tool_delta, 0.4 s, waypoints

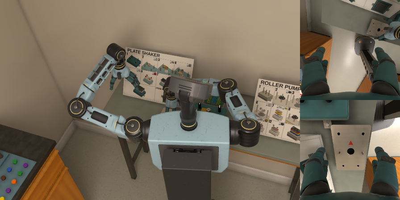R -61 1563 1275, 0 100 0, -37 0 -93, 112, tips 18 -66 131, 19 66 131, -19 66 131, -19 -66 132. L -289 1294 1255, 0 100 0, 99 0 -13, 112, tips 19 66 131, 19 -66 131, -19 -66 131, -19 66 131. Base. Camera 1638, -9 75 66, 99 12 0

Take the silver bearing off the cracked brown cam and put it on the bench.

R647438447499501502500t500499500i500499500m500499500r500500500 L500501500500500500500 B500500500
